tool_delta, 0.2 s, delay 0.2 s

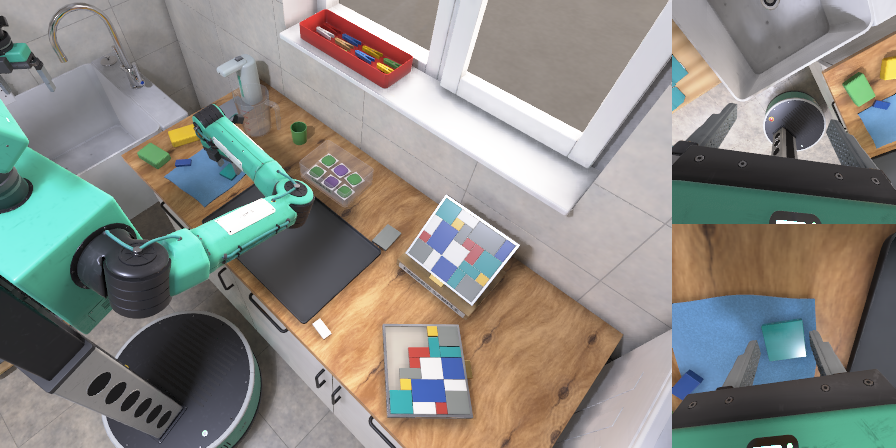R -347 1029 923, 5 100 7, 86 0 -51, 61. L -855 762 976, 0 100 0, 100 0 9, 110. Base. Camera 1065, 0 83 56, 100 0 0

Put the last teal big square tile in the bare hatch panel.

R500502500 L500500500 B500500500
